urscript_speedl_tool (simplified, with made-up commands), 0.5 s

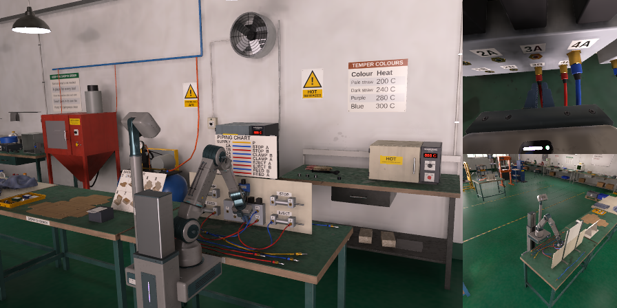R 66 750 2187, 25 87 43, 87 0 -50, 8. Base. Camera 1625, 0 16 99, 100 3 0

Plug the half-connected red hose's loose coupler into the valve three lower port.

speedl(in_tool([-0.001, -0.002, 0.000, 0.00, 0.00, -0.01]), a=5)
rq_move(255)
set_base([0.000, 0.000, -0.002])
